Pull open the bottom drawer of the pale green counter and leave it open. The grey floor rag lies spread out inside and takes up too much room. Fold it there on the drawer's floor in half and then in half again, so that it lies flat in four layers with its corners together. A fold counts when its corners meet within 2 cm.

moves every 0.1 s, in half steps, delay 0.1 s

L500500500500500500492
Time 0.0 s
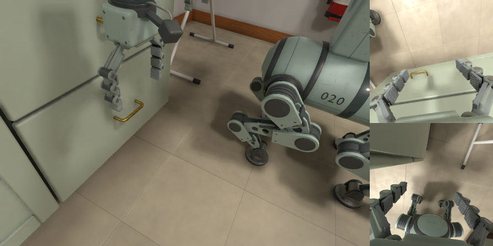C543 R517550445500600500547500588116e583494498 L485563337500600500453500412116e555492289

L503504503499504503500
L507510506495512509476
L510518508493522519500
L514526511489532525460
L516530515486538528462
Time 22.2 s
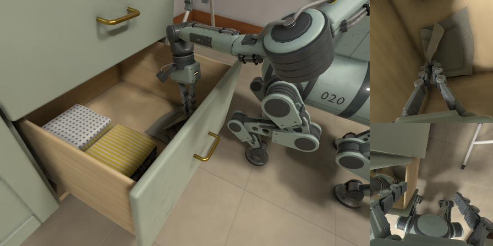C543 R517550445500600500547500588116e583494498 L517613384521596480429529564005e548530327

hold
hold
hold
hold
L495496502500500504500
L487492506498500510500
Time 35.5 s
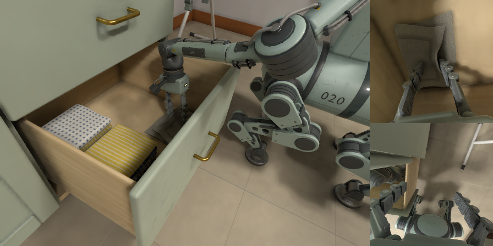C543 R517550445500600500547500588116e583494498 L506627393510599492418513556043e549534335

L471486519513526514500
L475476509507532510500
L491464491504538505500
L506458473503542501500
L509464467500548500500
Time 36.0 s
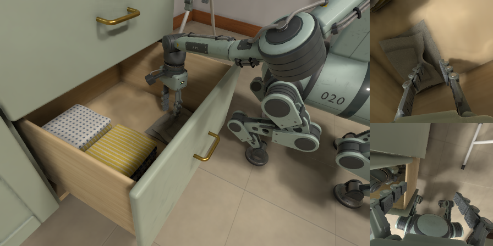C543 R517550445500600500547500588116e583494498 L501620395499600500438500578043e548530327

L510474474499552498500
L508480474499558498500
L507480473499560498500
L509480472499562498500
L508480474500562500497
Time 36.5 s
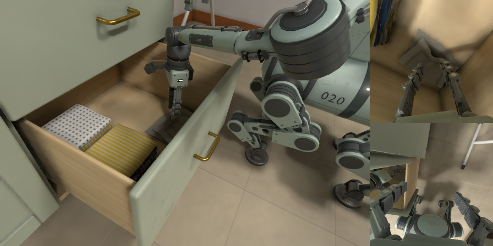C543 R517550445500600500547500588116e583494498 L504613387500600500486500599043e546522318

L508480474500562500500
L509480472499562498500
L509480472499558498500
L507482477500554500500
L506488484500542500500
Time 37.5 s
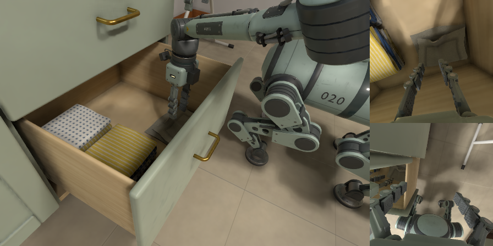C543 R517550445500600500547500588116e583494498 L507606377500600500558500581040e546513309

L489518500500502500495
L474538501500502500490
L455558503500504500500
L442568507
L447564509
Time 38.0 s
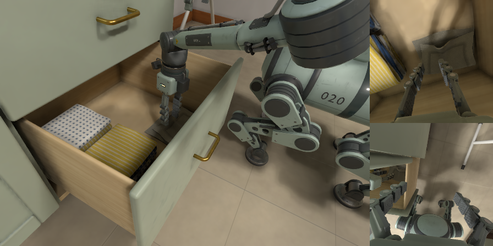C543 R517549445500600500547500588116e583494498 L498618378501600500560500580037e544519317

L458554508
L476542504
L494532501
L500518500501502502500
hold
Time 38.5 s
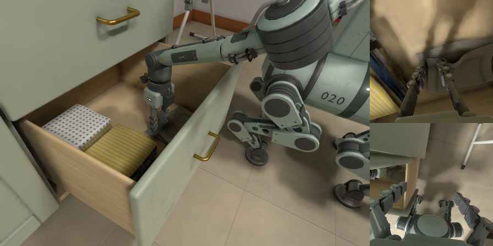C543 R517550445500600500547500588116e583494498 L492628379500600500561500579030e543524326

hold
L501500502500500500492
L504502505500500500484
L505502506
L504502505500500500478
L504502505
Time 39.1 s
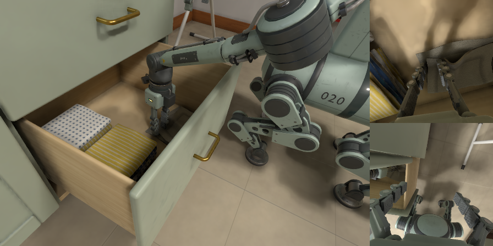C543 R517550445500600500547500588116e583494498 L493629380500600500561500579030e543524326

L504502505500500500490
L502502505500500500492
L502502505500500500495
hold
hold
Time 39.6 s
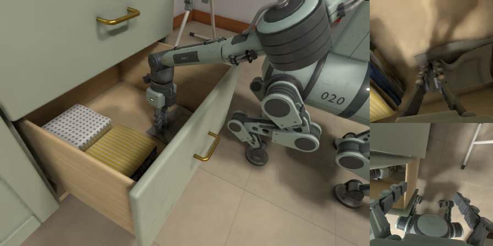C543 R517550445500600500547500588116e583494498 L494629381500600500561500579010e543525327

L500500500500500500495
hold
hold
hold
L500500500498500501490
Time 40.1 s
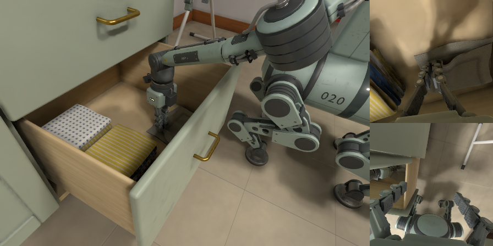C543 R517550445500600500547500588116e583494498 L494629381500600500561500579005e543525327

hold
L500502500500500500500
hold
hold
L502500499
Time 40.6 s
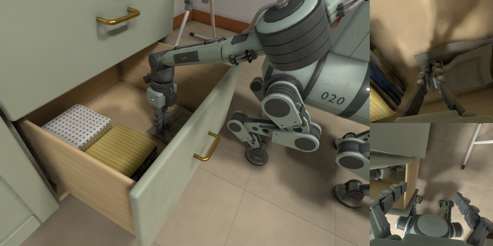C543 R517550445500600500547500588116e583494498 L494629381500600500561500579004e543525327

hold
L500498500
L495490498502498504500
L489480496502496505500
L482476495505496506500
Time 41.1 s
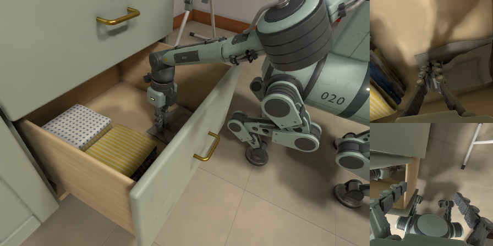C543 R517550445500600500547500588116e583494498 L493627381498600500560501580004e543524325

L475480494506496508500
L473488494504494509500
L476494495504494509500
hold
hold
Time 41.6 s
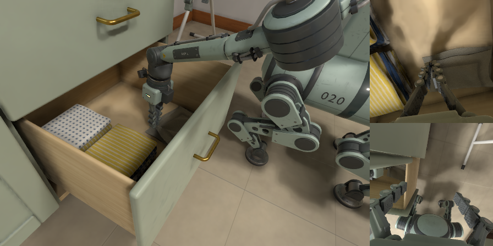C543 R517550445500600500547500588116e583494498 L487624379491599504556502583004e544522322

L498500501
hold
hold
L503512501
L505522502500500500524
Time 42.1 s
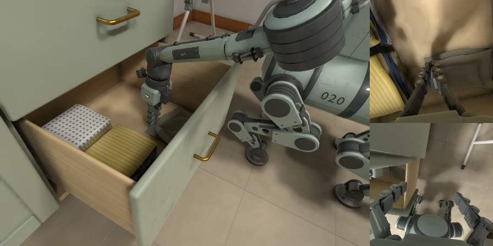C543 R517549445500600500547500588116e583494498 L487624380491599505556502583004e544523322

L505518502
hold
hold
hold
hold
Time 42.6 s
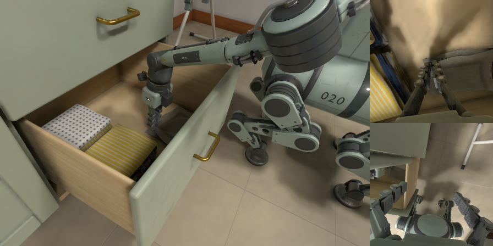C543 R517550445500600500547500588116e583494498 L488627380491599505556502582013e544524323

hold
hold
hold
hold
L502486499
L508472499
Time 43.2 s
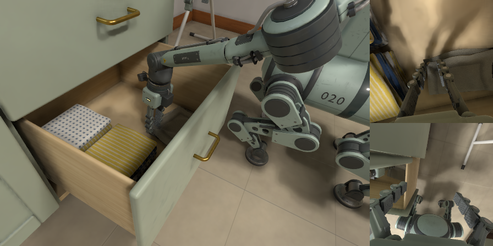C543 R517550445500600500547500588116e583494498 L488626380491599505557501582028e544523322

L520462500
L534462502499500498505
L552466507497500493500
L567470518496500491509
L570468528496500491500
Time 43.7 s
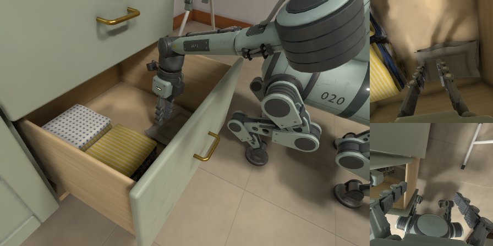C543 R517550445500600500547500588116e583494498 L500616382494600503556501583028e545519315

L564464535496500491512
L547468531496500491500
L530478524
L515488513498500496500
hold
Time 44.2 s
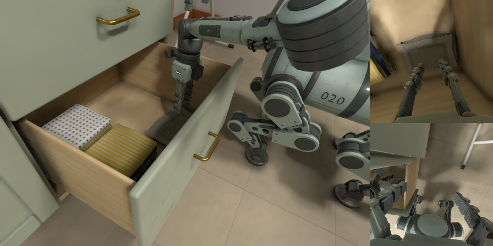C543 R517550445500600500547500588116e583494498 L511609388499600500556501583040e545519316

hold
hold
L493520494500500500507
L485540487500500500518
L483556481
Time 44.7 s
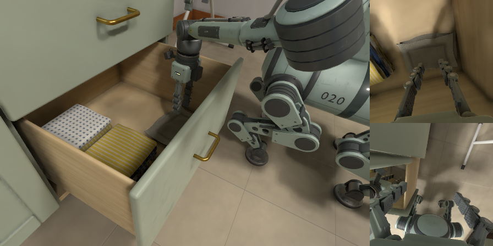C543 R517550445500600500547500588116e583494498 L509613387500600499556501583041e545520317

L480560480500500500519
L486554484
L492542493
L497536497
L499534498501500502500
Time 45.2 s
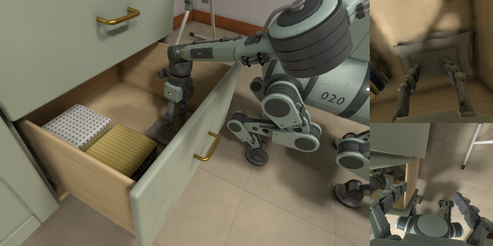C543 R517549445500600500547500588116e583494498 L506627384500600499556500583059e546525321

L496522486501496502500
L488508474501492502500
L486502465500488500500
L486502465500488500500
L485502463498488501500
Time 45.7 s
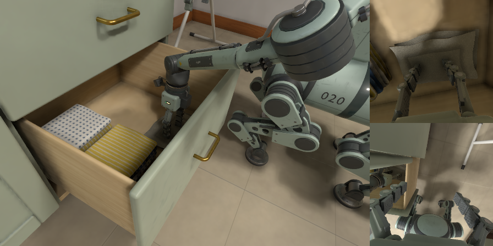C543 R517549445500600500547500588116e583494498 L503629378500600500550500587060e547524319

L487498466498488501500
L492482477500492500500
L499462494500496500493
L509452516
L517450534500500500485
